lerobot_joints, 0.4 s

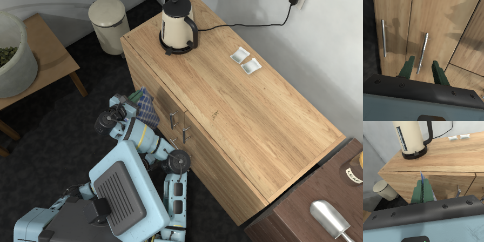R joints 146 1 -66 78 17 -112 -110, 728 -48 591, 84 -40 -36, -43 -90 1, 4. L joints 79 6 -61 86 6 -34 -63, 634 -133 113, 64 -64 -42, 30 -30 91, 44. Torso joints 54. Camera 121 -319 1767, 39 7 -92, 12 -99 -2
{"right_j1.pos": 145.6, "right_j2.pos": 1.0, "right_j3.pos": -65.7, "right_j4.pos": 78.2, "right_j5.pos": 17.2, "right_j6.pos": -112.3, "right_j7.pos": -110.4, "right_grip.pos": 3, "left_j1.pos": 78.5, "left_j2.pos": 5.9, "left_j3.pos": -61.2, "left_j4.pos": 85.7, "left_j5.pos": 5.6, "left_j6.pos": -34.4, "left_j7.pos": -62.8, "left_grip.pos": 40, "t1.pos": 54.0}

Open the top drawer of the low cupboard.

{"right_j1.pos": 145.6, "right_j2.pos": 1.0, "right_j3.pos": -65.7, "right_j4.pos": 78.2, "right_j5.pos": 17.2, "right_j6.pos": -112.3, "right_j7.pos": -110.4, "right_grip.pos": 5, "left_j1.pos": 80.9, "left_j2.pos": 2.2, "left_j3.pos": -62.0, "left_j4.pos": 77.0, "left_j5.pos": 6.6, "left_j6.pos": -29.9, "left_j7.pos": -63.4, "left_grip.pos": 37, "t1.pos": 54.0}
